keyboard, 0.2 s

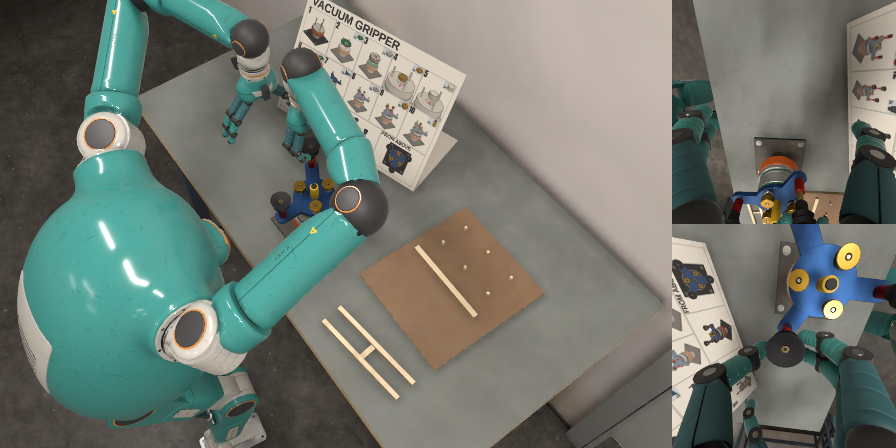R -57 1090 836, 4 100 3, -71 5 -70, 31, tips 0 -25 146, 12 23 147, -12 24 146. L -168 1120 931, -1 100 0, 82 1 57, 126, tips 0 84 140, 12 -83 141, -12 -83 141. Base. Camera 1284, 0 86 51, 100 0 0

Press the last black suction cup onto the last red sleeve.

R> f3 x14
